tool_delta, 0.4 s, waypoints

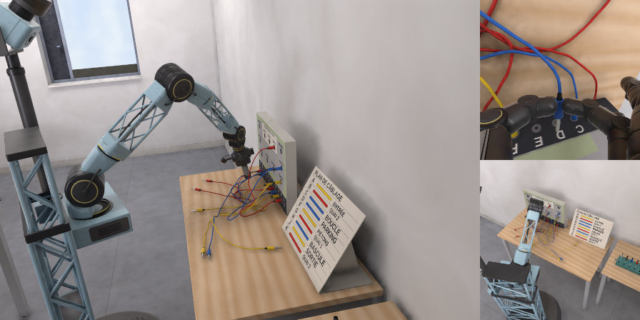R -21 806 1835, 16 92 35, -17 -33 93, 5, tips 0 -16 159, 30 95 176, 0 12 160, -30 94 176. Base. Camera 888, -3 37 93, 100 7 0

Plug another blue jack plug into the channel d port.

R468500555497498501495t500512492i500501499m500478485r500501500 B501500499
